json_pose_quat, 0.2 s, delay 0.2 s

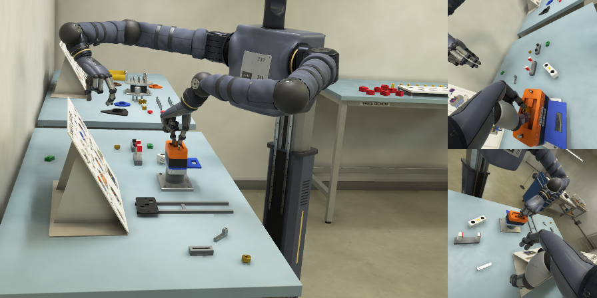R 519 -288 1087, 0 0 -100, -35 94 0, 63, tips 15 8 124, 24 86 126, 6 86 126, -10 40 66, -21 39 60. L 390 -51 992, 1 -1 -100, -13 99 -1, 2, tips 15 -35 124, 16 -57 126, 7 -45 63, -10 -43 56, -22 -42 50. Base. Camera 1601 1382 1490, -68 -69 -27, -72 69 8
{"right": {"position": [0.519, -0.288, 1.087], "rotation": [0.000, -0.176, 0.984, 0.000], "gripper": 0.063, "thumb": [0.015, 0.008, 0.124], "index": [0.024, 0.086, 0.126], "middle": [0.006, 0.086, 0.126], "ring": [-0.010, 0.040, 0.066], "little": [-0.021, 0.039, 0.060]}, "left": {"position": [0.390, -0.051, 0.992], "rotation": [0.003, -0.067, 0.998, -0.004], "gripper": 0.002, "thumb": [0.015, -0.035, 0.124], "index": [0.016, -0.057, 0.126], "middle": [0.007, -0.045, 0.063], "ring": [-0.010, -0.043, 0.056], "little": [-0.022, -0.042, 0.050]}, "base": [0.000, 0.000, 0.000]}

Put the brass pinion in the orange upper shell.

{"right": {"thumb": [0.015, 0.007, 0.124], "little": [-0.022, 0.039, 0.059]}, "left": {"position": [0.389, -0.051, 0.987], "gripper": 0.000, "thumb": [0.016, -0.043, 0.122], "index": [0.017, -0.050, 0.122], "little": [-0.021, -0.042, 0.050]}}
